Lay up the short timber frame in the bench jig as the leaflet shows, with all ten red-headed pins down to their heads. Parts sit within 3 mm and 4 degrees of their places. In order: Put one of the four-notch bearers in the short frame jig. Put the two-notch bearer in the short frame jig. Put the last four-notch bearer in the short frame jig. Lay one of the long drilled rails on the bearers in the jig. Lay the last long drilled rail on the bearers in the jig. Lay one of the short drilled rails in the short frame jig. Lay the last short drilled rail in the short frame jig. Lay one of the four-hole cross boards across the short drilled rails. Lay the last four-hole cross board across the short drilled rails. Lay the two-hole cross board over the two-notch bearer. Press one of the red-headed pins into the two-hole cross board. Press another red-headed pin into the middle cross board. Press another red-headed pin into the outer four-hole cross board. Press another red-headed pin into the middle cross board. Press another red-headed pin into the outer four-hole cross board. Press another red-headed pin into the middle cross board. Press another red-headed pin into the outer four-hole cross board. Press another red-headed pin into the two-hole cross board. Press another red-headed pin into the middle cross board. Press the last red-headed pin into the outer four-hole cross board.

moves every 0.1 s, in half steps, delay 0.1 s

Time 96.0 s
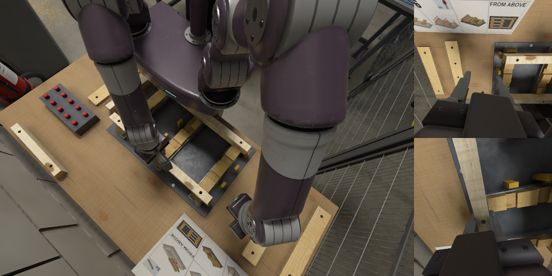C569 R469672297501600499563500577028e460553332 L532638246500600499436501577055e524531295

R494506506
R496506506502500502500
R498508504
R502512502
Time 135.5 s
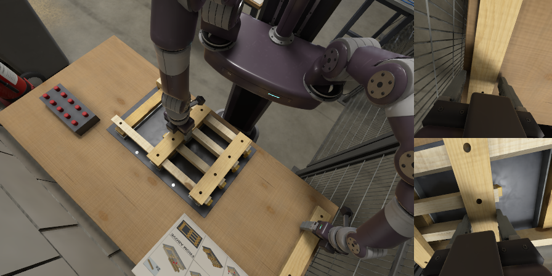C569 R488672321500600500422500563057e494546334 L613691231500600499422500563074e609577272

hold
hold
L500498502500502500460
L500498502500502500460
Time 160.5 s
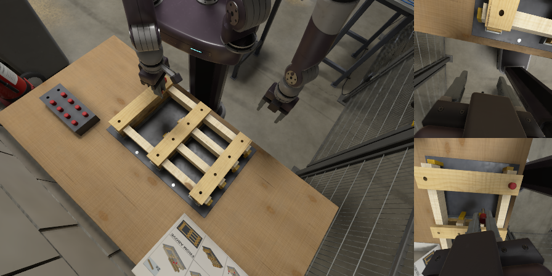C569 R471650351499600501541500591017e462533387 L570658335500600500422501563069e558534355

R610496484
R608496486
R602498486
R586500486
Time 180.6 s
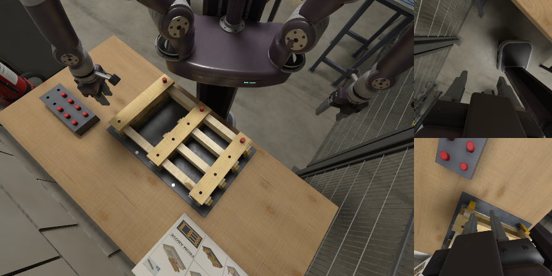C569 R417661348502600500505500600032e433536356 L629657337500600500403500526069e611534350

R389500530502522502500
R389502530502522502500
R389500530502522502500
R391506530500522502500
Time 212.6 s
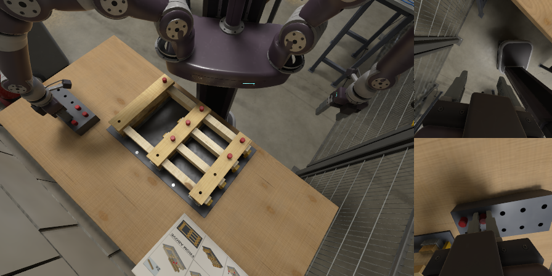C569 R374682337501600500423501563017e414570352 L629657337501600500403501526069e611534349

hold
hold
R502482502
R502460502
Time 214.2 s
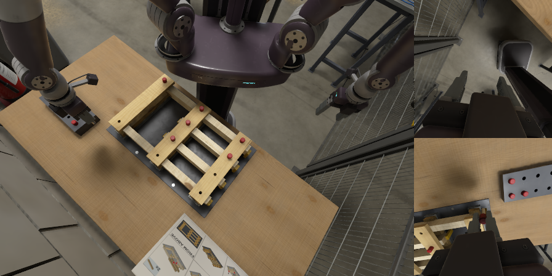C569 R414654322500600501423499563017e442538347 L629657337501600500403501526069e611534349

R607494460
R607494460
R607496462
R607496462
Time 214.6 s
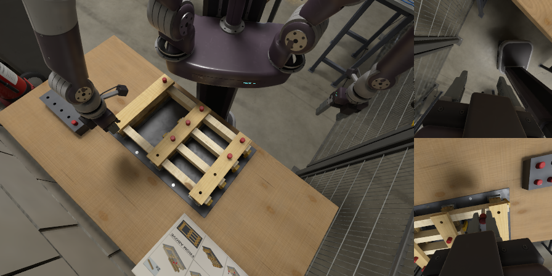C569 R436653313499600501423499563017e454534342 L629657337501600500403501526069e611534349

R605494460
R607494460
R607494460
R607494460
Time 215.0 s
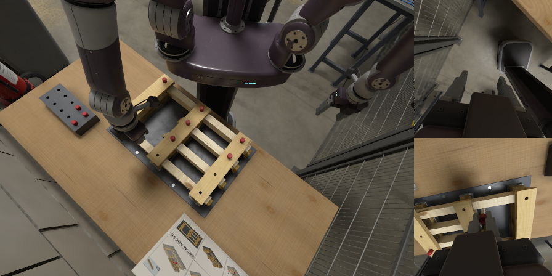C569 R458652305499600501423499563017e467533337 L629657337501600500403501526069e611534349

R607494460
R605496460
R605496460
R607494460
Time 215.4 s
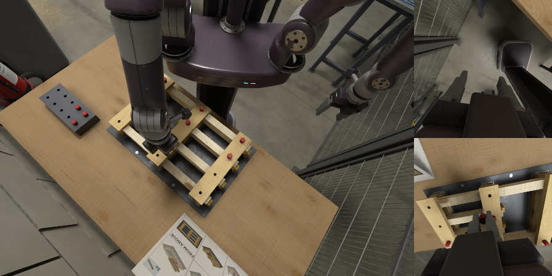C569 R480651296499600501423498563017e480534333 L629658337501600500403501526069e611534349

R607494460
R605494460
R603496462
R597498464
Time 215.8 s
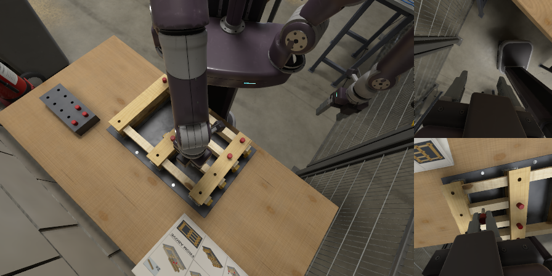C569 R502650288499600501423498563017e492537330 L629658337501600500403501526069e611534349

R583502468
R566506477
R542510485500498498500
R522512492
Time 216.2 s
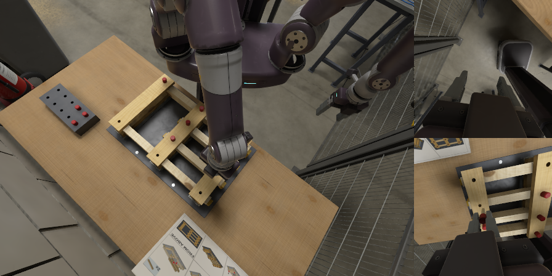C569 R518651281499600501423499563017e501541326 L629658337500600500403501526069e611534349

R508508498500500498500
hold
hold
hold
hold
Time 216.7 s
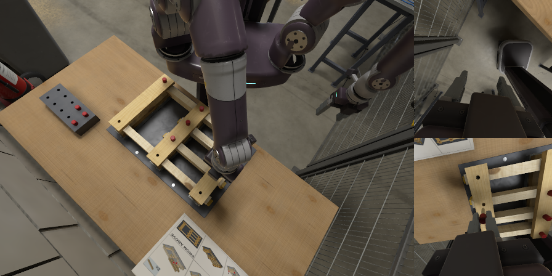C569 R520652280500600501422499563017e503544324 L629658337500600500403500526069e611534349

hold
hold
R496498504
hold
R496498502
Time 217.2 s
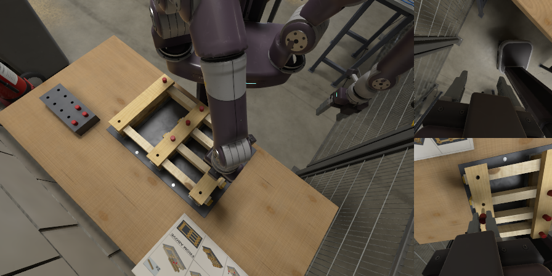C569 R520652281500600501422499563017e503543324 L629658337500600500403500526069e611534349

hold
hold
R498514502
R496528502
R496534502
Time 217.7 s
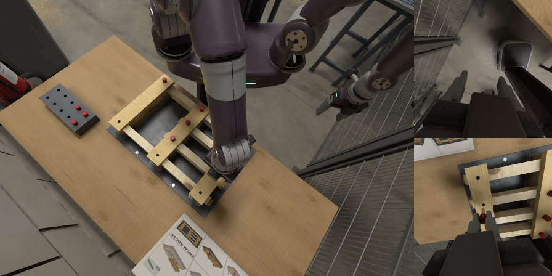C569 R520653281500600501422499563017e503544324 L629658337500600500403500526069e611534349

R498530502
R498530502
R498532502
R498532502
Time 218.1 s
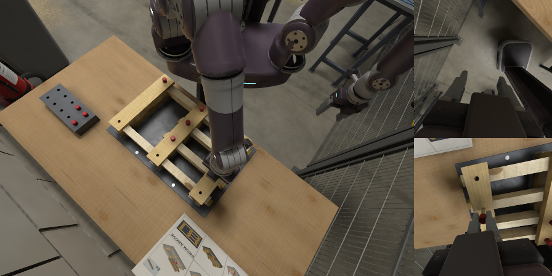C569 R519661281500600502422499563017e504548321 L629658337500600500403500526069e611534349

R498532502
R498526502
R498518502
R498508502
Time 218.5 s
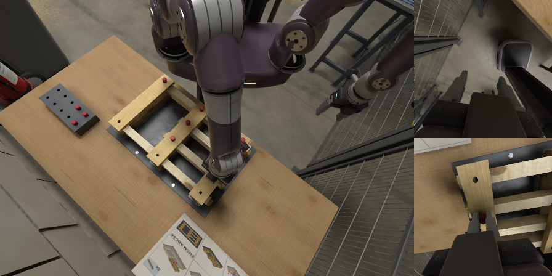C569 R519667281500600501422499563017e505553318 L629658337500600500403500526069e611534349

R498502502
hold
hold
R498500502500500500515
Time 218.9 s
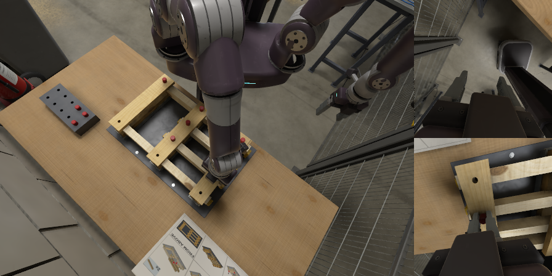C569 R519669281500600501422499563017e505554317 L629658337500600500403500526069e611534349

R498498502
hold
hold
R498490502
R498476502
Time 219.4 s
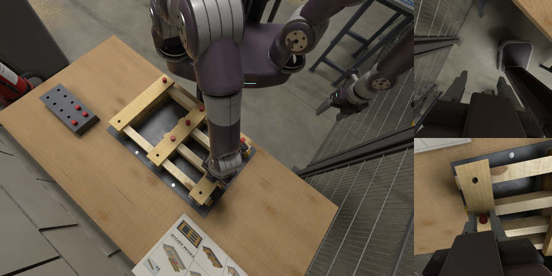C569 R519668281500600501422499563032e505553318 L629658337500600500403500526069e611534349

R490466506
R476464515
R453470525
R423482538
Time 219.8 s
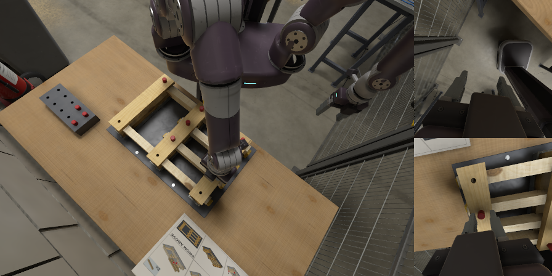C569 R517663282500600501422499563032e503549320 L629658337500600500403500526069e611534349

R403492546
R397496550
R397498552
R397500552
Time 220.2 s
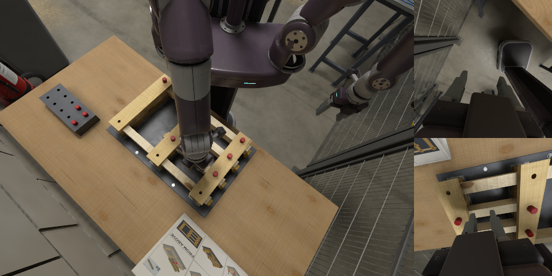C569 R497660292501600501422500563032e489541325 L629658337500600500403500526069e611534349

R397500552
R397500552
R395502552
R395502552
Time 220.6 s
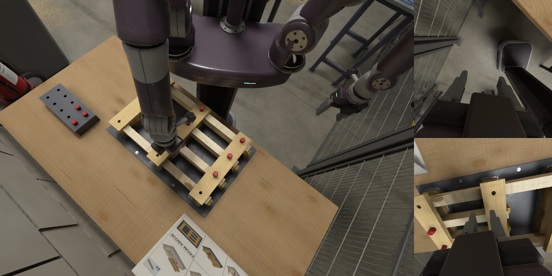C569 R479660301501600501422500563032e479539329 L629658337500600500403500526069e611534349

R395500552
R397500552
R397500552
R397500552
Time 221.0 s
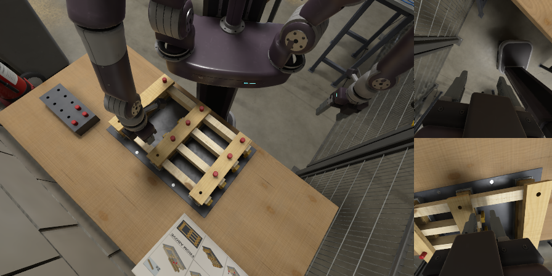C569 R457661311502600501422501563032e465538334 L629657337500600500403500526069e611534349

R395500550
R395502550e437504529
R395502550e437506531
R395500550e441508535
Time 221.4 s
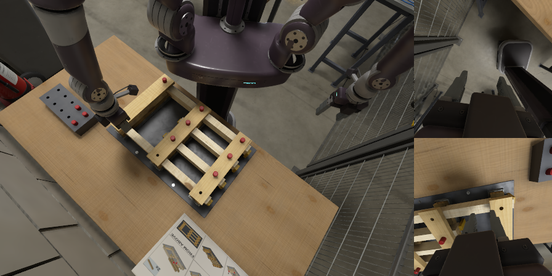C569 R436661321502600501422501563032e451538341 L629657337500600500403500526069e611534349

R397500552e445510537
R397500552e447516535
R395500550e449518535
R395502550e449522535
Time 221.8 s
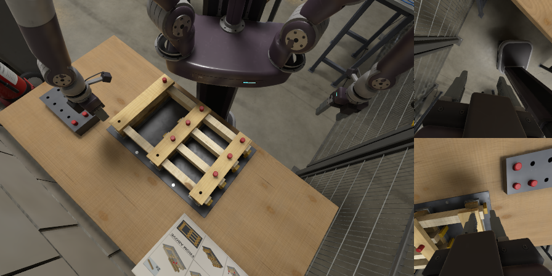C569 R415661332502600500422501563032e439540349 L629657337500600500403500526069e611534349

R397506550e449526533
R399514550e447534531
R409534546500500504500e444548523
R427560536e442562517
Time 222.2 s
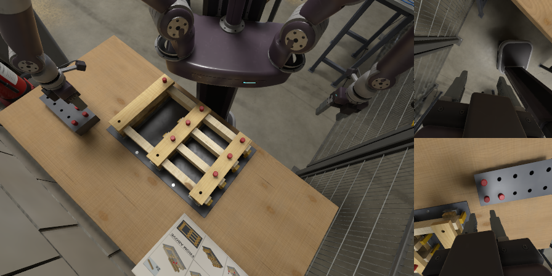C569 R394663342502600500422501563032e427546356 L629657337500600500403501526069e611534349

R450572523e450566505
R476572513e462560497
R492556504
R498538500
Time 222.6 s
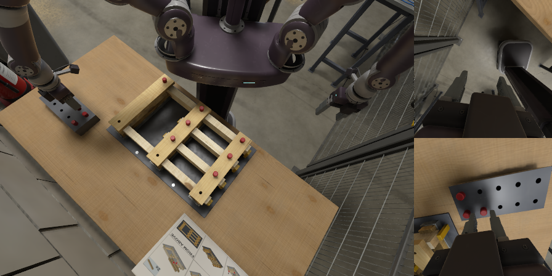C569 R383676347502600500422501563032e417559358 L629657337501600500403501526069e611534349

R502520500
hold
hold
hold
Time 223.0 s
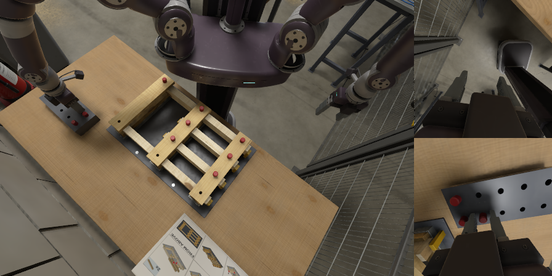C569 R383682347501600500422500563032e415563357 L629657337501600500403501526069e611534349

R500500500500500500469
hold
hold
hold
